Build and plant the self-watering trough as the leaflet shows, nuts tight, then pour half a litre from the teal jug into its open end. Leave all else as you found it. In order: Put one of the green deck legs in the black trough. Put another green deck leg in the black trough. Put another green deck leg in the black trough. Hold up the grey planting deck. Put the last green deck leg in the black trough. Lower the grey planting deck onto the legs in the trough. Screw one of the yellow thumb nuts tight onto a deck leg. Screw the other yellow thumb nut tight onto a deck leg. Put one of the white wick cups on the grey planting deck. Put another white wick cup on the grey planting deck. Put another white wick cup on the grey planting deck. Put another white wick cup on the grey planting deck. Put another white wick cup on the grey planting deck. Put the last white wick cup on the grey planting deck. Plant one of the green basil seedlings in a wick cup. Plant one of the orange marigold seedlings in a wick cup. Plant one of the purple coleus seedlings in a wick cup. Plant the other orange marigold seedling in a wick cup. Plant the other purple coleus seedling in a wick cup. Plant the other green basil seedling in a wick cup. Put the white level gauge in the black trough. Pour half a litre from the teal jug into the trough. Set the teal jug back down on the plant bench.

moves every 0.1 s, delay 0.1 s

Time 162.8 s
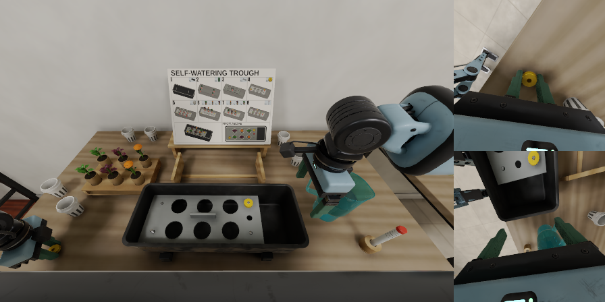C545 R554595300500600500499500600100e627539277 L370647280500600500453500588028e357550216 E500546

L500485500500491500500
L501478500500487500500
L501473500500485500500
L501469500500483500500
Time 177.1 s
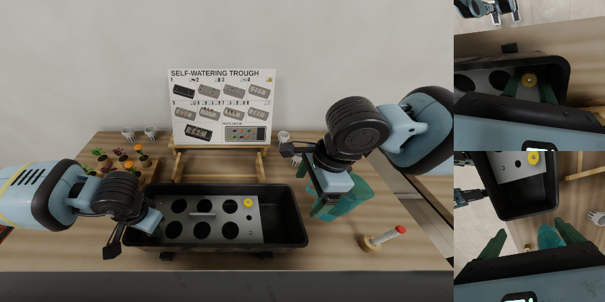C545 R554595300500600500499500600100e627540277 L448630289499600500402499522036e375556272 E500546

L501500500501446500500
L500501500500446500500e499506499
L500501500500446500500
L500500500500446500500
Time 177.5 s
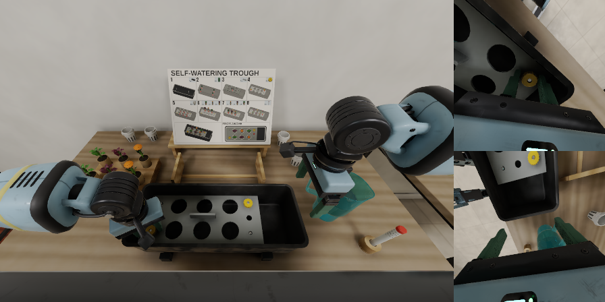C545 R554595300500600500499500600100e627539277 L448630288500600500416500445036e375558270 E500546

L500499500501445500500e500505497
L500500500500449500500
L500501500500468500500
L500501500
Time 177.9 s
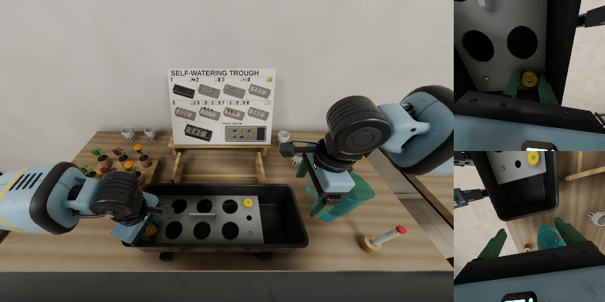C545 R554595300500600500499500600100e627539277 L448630289500600500470500405036e375561270 E500546

L500500501500498500500
L500500500500500500464
hold
hold
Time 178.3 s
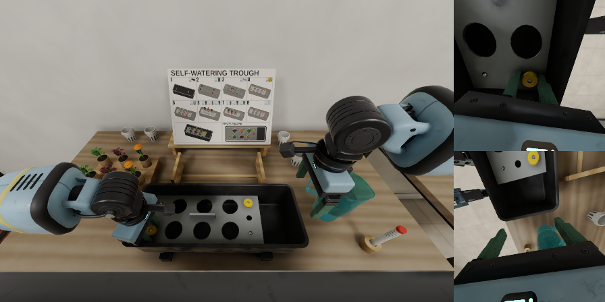C545 R554595300500600500499500600100e627539277 L448630288500600500480500402029e375561269 E500546

hold
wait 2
L500500500500521500500
L500499500500542500500e501493503
L500499500500550500500
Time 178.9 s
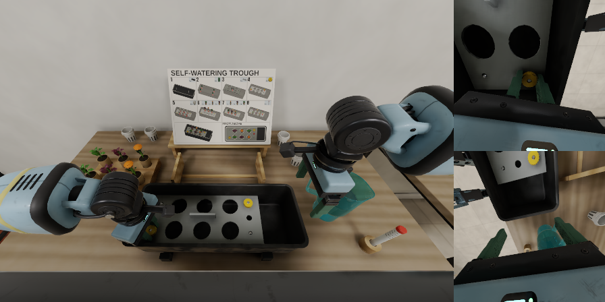C545 R554595300500600500499500600100e627539277 L448630288500600500469500405027e375561269 E500546

L500499500500551500500
L500499500500551500500
L500499500500551500500e501492503
L500500500500551500500
